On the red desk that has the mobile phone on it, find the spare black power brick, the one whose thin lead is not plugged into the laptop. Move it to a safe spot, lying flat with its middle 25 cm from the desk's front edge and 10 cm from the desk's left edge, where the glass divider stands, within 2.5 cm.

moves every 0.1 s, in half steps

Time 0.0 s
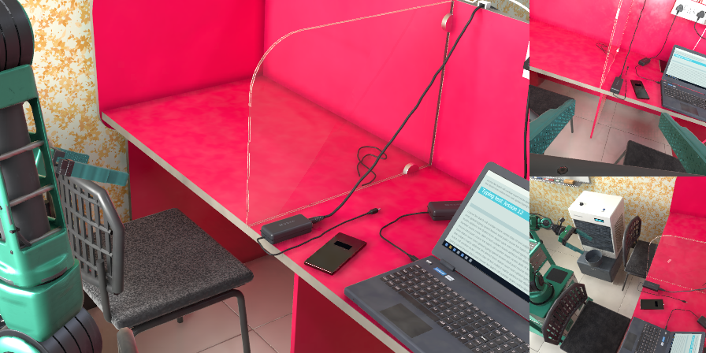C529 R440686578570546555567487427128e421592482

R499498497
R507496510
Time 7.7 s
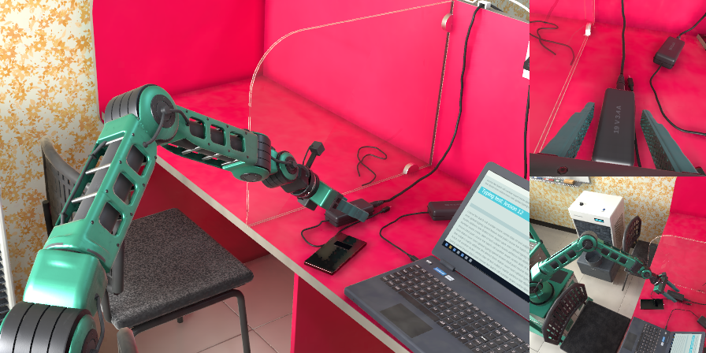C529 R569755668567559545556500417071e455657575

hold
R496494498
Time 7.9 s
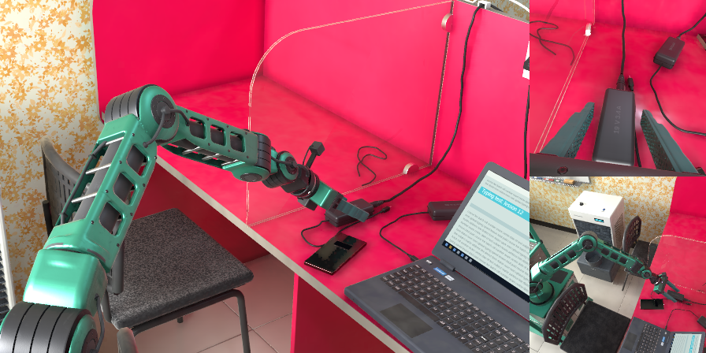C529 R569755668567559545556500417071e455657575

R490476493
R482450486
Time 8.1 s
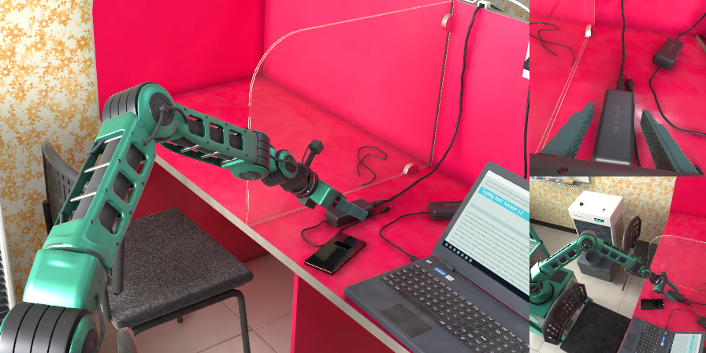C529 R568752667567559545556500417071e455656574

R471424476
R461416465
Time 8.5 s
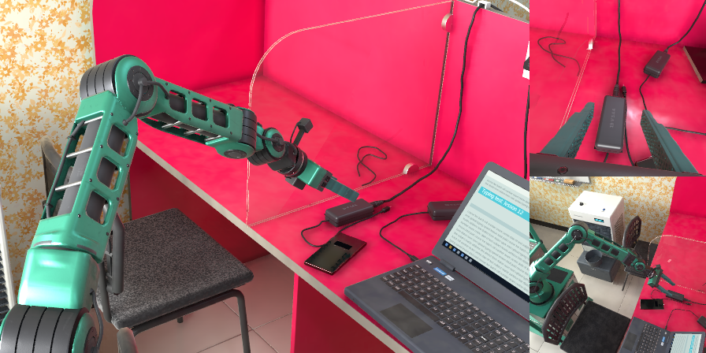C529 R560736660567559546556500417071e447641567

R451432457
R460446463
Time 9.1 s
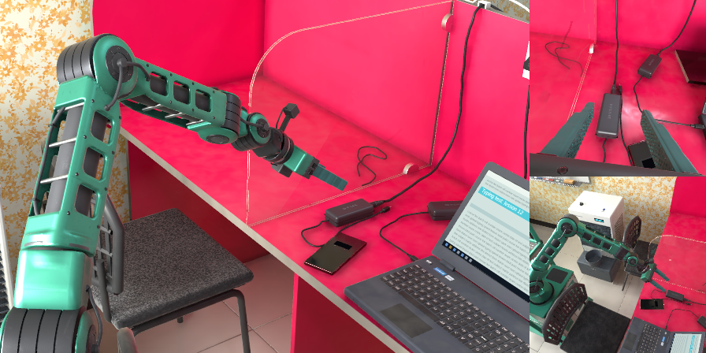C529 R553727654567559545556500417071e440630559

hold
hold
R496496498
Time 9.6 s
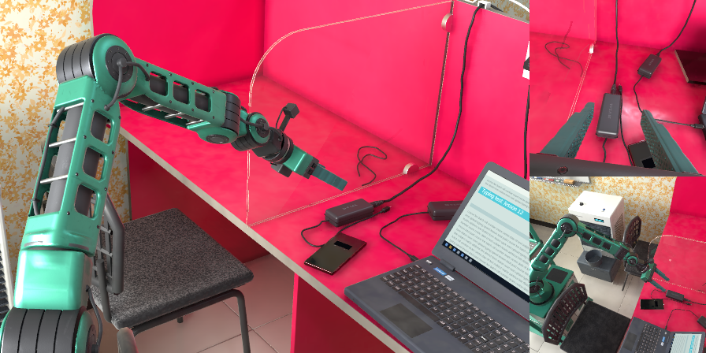C529 R553727654567559545556500417071e440629559

hold
hold
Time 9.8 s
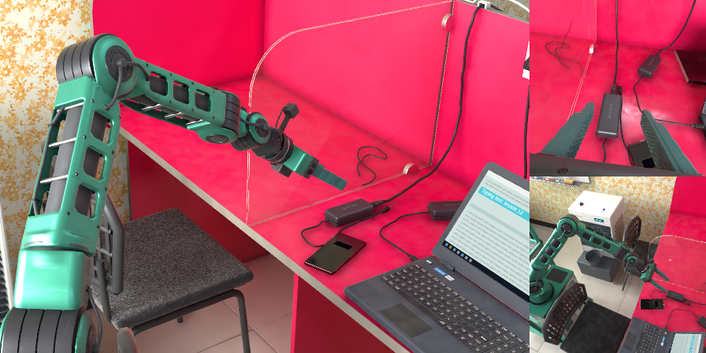C529 R553727654567559545556500417071e440629559

hold
hold
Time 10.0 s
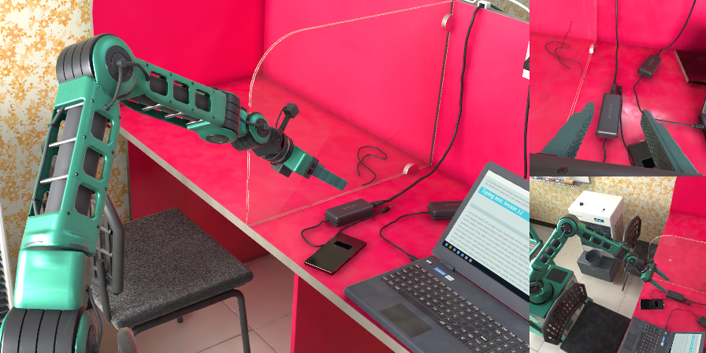C529 R553727654567559545556500417071e440629559

hold
hold
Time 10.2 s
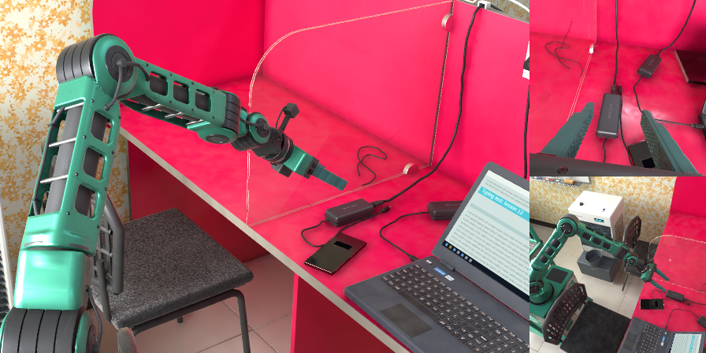C529 R553727654567559545556500417071e440629559

done
